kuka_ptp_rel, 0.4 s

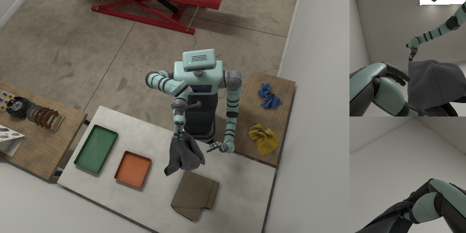R joints 153 40 -96 50 -132 68 -144, 578 -74 835, 85 -7 -53, 52 -4 85, 0, tips 12 34 105, 18 40 105, 3 40 105. L joints 28 8 -4 87 -44 66 46, 511 77 321, 43 -85 29, 22 -21 -95, 62, tips 13 -2 105, 18 -76 105, 3 -76 105. Torso joints 269. Base. Camera 770 -8 1580, -35 -11 -93, -5 99 -10

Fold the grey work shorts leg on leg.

R: PTP_REL {A1 1.04, A2 0.30, A3 -0.24, A4 1.33, A5 -0.16, A6 1.23, A7 0.28}
L: PTP_REL {A1 5.69, A2 5.45, A3 -4.16, A4 -9.16, A5 -0.50, A6 17.70, A7 -15.86}
L: GRIP(61.5)
